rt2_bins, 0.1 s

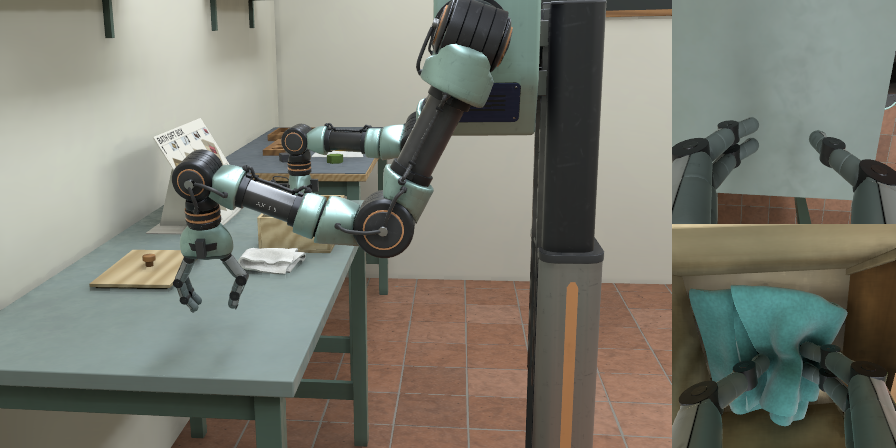R 475 -502 35, 0 -5 -100, -1 -100 5, 30, tips 0 -23 145, 12 24 146, -12 23 146. L 512 198 85, -1 -17 -98, -100 -1 1, 50, tips 0 34 146, 12 -33 147, -12 -33 147. Base. Camera 110 1551 563, 13 -96 -24, -99 -13 -2

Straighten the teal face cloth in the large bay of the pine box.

0 128 129 128 128 128 128 166 128 124 128 128 131 128 128 131 128 128 128 128 128 128 128 154 128 128 128 128 128 128 128 128 128 128 128 128
